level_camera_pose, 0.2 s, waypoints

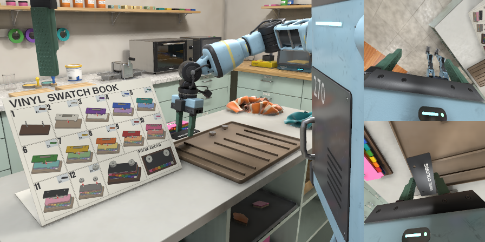R 9 370 1043, -8 99 -8, 71 0 -71, 47. L -165 49 306, 0 100 0, 19 0 98, 110. Base. Camera 434, 0 30 95, 100 0 0
R502592511492599492571500429047 L459512327500600500519500598110 B500500500

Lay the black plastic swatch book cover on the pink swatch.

R499588521492599492571500429037
